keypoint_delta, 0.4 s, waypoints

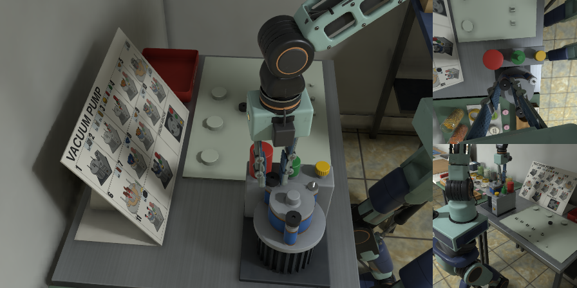R 88 664 548, 0 100 0, 100 0 10, 27. Base. Camera 873, -2 73 69, 100 2 0

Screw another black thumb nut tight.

R500501499530500516469500483 B500500500
